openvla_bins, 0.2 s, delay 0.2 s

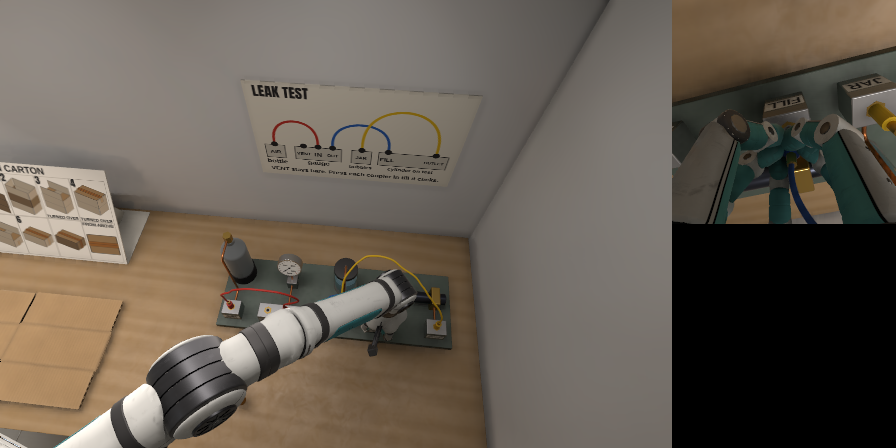R 110 247 992, -2 45 89, -28 -86 43, 12, tips 0 -12 143, 8 -2 140, 13 9 144, -12 8 144, -7 -3 140. Base. Camera 1069, 0 -53 -85

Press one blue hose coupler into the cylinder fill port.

128 128 128 128 128 128 1 128 128 128 128 128 128 127 128 128 128 128 128 128 128 128 128 128 128
